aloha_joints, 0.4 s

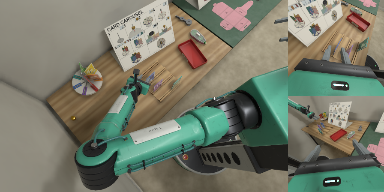R joints -14 39 35 125 -69 85 -48, 400 -343 1037, 35 87 -35, 92 -39 -5, 110. L joints 13 106 -55 127 1 9 -113, 415 399 921, 56 -53 -64, -70 -72 -1, 32. Torso joints 654. Base. Camera 45 525 1767, 31 -10 -95, -32 -95 0
[0.223, 1.845, -0.964, 2.215, 0.022, 0.152, -1.968, 0.29, -0.244, 0.678, 0.604, 2.189, -1.202, 1.476, -0.833, 1.00, 0.654, 0.000, 0.000, 0.000]

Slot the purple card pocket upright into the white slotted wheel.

[-0.195, 1.825, -0.572, 2.256, -0.167, 0.232, -1.931, 0.29, -0.245, 0.677, 0.604, 2.189, -1.202, 1.476, -0.833, 1.00, 0.655, 0.000, 0.000, 0.000]
